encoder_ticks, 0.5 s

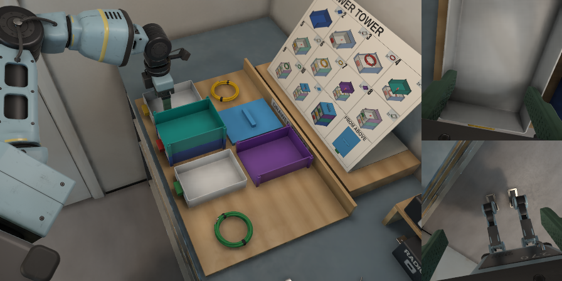R joints 149 3 -65 85 -62 115 -85, 364 34 1188, 0 0 -100, 0 -100 0, 110. L joints 82 128 -81 93 114 -67 -1, 143 730 885, 0 0 -100, 60 -80 0, 81. Torso joints 355. Camera 466 34 1644, -15 61 -78, 97 25 0
3738,2077,1305,3018,1348,3359,1084,110,2978,3506,1121,3108,3342,1286,2036,81,355

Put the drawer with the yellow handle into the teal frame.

3738,2078,1305,3018,1348,3359,1084,110,2967,3523,1158,3109,3349,1256,2035,110,355
